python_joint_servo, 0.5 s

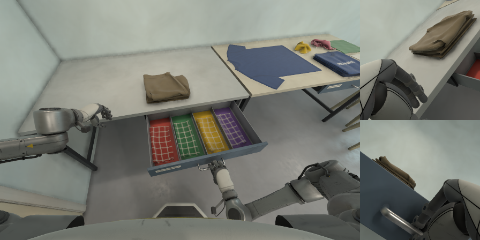R joints 29 46 -117 100 -72 -92 134, 378 -167 716, 73 16 -67, 65 14 74, 3, tips 16 35 134, 25 53 135, 6 54 134, -11 55 132. L joints 25 90 -61 131 10 -37 80, 528 359 909, 17 -3 -99, -96 21 -17, 26, tips 15 -29 134, 25 -72 136, 7 -72 135, -11 -73 132. Torso joints 734. Base. Head 0 52. Camera 129 1 1426, 62 0 -79, 0 -100 0
right.servo_j([0.511, 0.803, -2.039, 1.744, -1.251, -1.614, 2.339])
right.gripper.move(0.003)
right.move_thumb(0.016, 0.035, 0.134)
right.move_index(0.025, 0.053, 0.135)
right.move_middle(0.006, 0.054, 0.134)
right.move_ring(-0.011, 0.055, 0.132)
left.servo_j([0.440, 1.564, -1.064, 2.279, 0.177, -0.642, 1.391])
left.gripper.move(0.026)
left.move_thumb(0.015, -0.029, 0.134)
left.move_index(0.025, -0.072, 0.136)
left.move_middle(0.007, -0.072, 0.135)
left.move_ring(-0.011, -0.073, 0.132)
torso.move(0.734)
base.move(0.000, 0.000, 0.000)
head.move(-0.002, 0.900)

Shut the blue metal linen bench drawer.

right.servo_j([0.524, 0.802, -2.026, 1.739, -1.236, -1.592, 2.340])
right.gripper.move(0.000)
right.move_thumb(0.018, 0.053, 0.128)
right.move_index(0.023, 0.046, 0.132)
right.move_middle(0.006, 0.051, 0.133)
right.move_ring(-0.011, 0.053, 0.131)
left.servo_j([0.442, 1.562, -1.065, 2.278, 0.179, -0.641, 1.389])
left.move_thumb(0.015, -0.030, 0.134)
left.move_index(0.025, -0.072, 0.135)
left.move_middle(0.007, -0.071, 0.135)
